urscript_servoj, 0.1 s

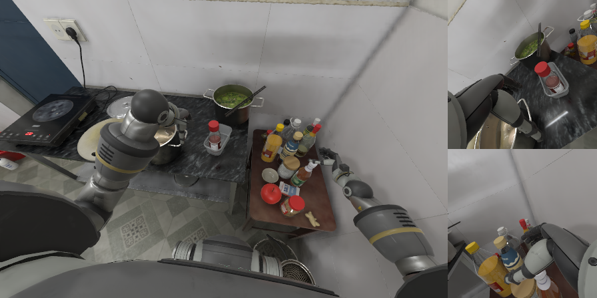R joints 8 42 -14 86 -136 5 -111, 593 -332 806, 59 67 -45, 75 -66 2, 72, tips 12 -3 104, 18 81 105, 3 82 105, -11 83 102, -23 82 89. L joints 27 29 -16 131 20 -101 31, 509 189 961, 0 0 -100, -100 0 0, 81, tips 13 10 103, 18 -89 104, 3 -89 105, -11 -90 102, -24 -88 86. Torso joints 250. Camera 179 11 1341, 58 9 -81, 15 -99 0
servoj([0.1354, 0.7291, -0.2473, 1.5025, -2.3737, 0.0947, -1.9340]) # right
rq_move(27) # right
set_thumb([0.012, -0.003, 0.104]) # right
set_index([0.018, 0.081, 0.105]) # right
set_middle([0.003, 0.082, 0.105]) # right
set_ring([-0.011, 0.083, 0.102]) # right
set_little([-0.023, 0.082, 0.089]) # right
servoj([0.4672, 0.5078, -0.2817, 2.2816, 0.3531, -1.7549, 0.5347]) # left
rq_move(0) # left
set_thumb([0.013, 0.010, 0.103]) # left
set_index([0.018, -0.089, 0.104]) # left
set_middle([0.003, -0.089, 0.105]) # left
set_ring([-0.011, -0.090, 0.102]) # left
set_little([-0.024, -0.088, 0.086]) # left
set_torso([0.250])

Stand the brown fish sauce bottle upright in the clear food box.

servoj([0.0963, 0.7337, -0.2661, 1.3980, -2.3426, -0.0564, -1.8933]) # right
set_thumb([0.012, -0.004, 0.104]) # right
set_index([0.018, 0.082, 0.105]) # right
servoj([0.4687, 0.5075, -0.2820, 2.2807, 0.3530, -1.7550, 0.5346]) # left
